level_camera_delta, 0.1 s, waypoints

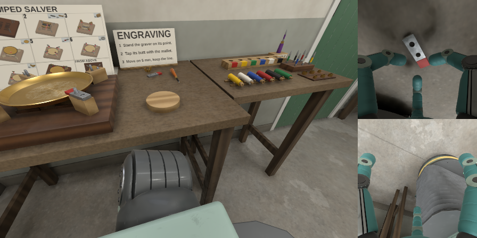R 460 286 -209, 0 100 0, -98 0 -19, 142, tips 0 -82 147, 71 40 147, -71 41 147. L -56 1027 341, 0 100 0, 41 0 91, 42, tips 0 29 133, 25 -14 133, -25 -15 132. Base. Head 75 37. Camera 1056, 0 61 80, 100 0 0

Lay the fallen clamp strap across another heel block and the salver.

R500500501500502500500t500501500i500500500m501499500 L486517504500500500501t500500500i500500500m501500500 B500501500 E499500
